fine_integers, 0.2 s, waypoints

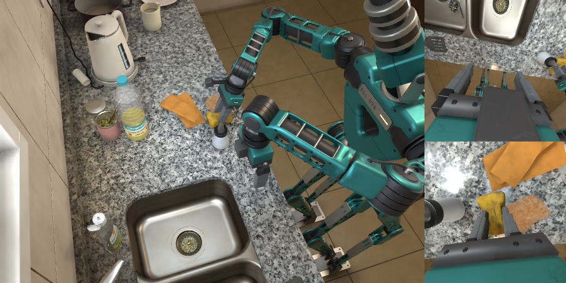R 467 -268 928, 35 0 -94, 0 -100 0, 32. L 497 80 1136, 0 0 -100, 0 -100 0, 94. Camera 728 509 1929, -16 -55 -82, -96 29 -1
46714,-26810,92805,-30872,6,-5585,3199,49703,7956,113593,31415,5,-6,9400

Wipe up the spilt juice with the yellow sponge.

46655,-28392,92512,-30891,-10,-5478,2970,49714,7936,113615,31418,6,-8,9400
